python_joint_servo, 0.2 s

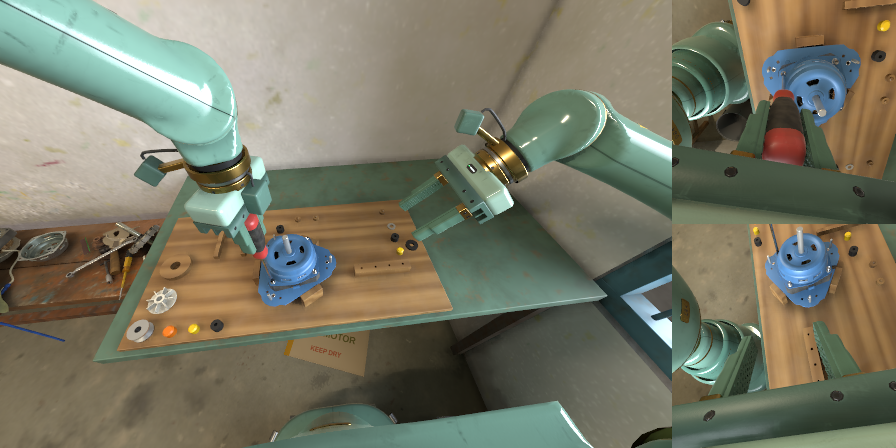R joints 73 67 -55 124 -87 81 -62, 401 -167 247, -1 71 -71, 100 1 -1, 58. L joints 157 11 -142 118 156 -55 144, 400 101 232, 0 0 -100, 95 -31 0, 29. Torso joints 292. Base. Camera 162 -9 524, 65 -7 -75, -11 -99 0
right.servo_j([1.280, 1.176, -0.960, 2.161, -1.525, 1.413, -1.087])
right.gripper.move(0.058)
left.servo_j([2.734, 0.191, -2.481, 2.062, 2.727, -0.964, 2.513])
left.gripper.move(0.029)
torso.move(0.292)
base.move(0.000, 0.000, 0.000)

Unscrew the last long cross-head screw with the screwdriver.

left.servo_j([2.727, 0.205, -2.467, 2.062, 2.711, -0.979, 2.501])
left.gripper.move(0.000)
